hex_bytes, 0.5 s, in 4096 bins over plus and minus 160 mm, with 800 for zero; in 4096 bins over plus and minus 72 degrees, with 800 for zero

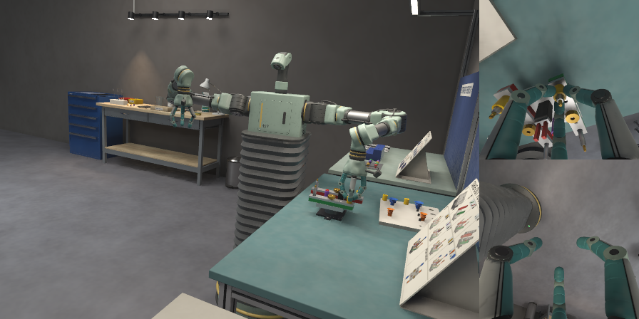R -268 244 1746, 0 100 0, -94 0 35, 63, tips 0 -39 147, 34 20 147, -34 20 147. L 457 411 1277, -2 100 -2, -33 -2 -94, 15, tips 0 16 145, 12 -7 145, -15 -8 145. Base. Camera 513, 2 23 97, 100 -7 0

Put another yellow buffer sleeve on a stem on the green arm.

8008008008008008008FD8008008008008008008008008008257AF67F800800800C138008948048917BD81178C7BD807800800800
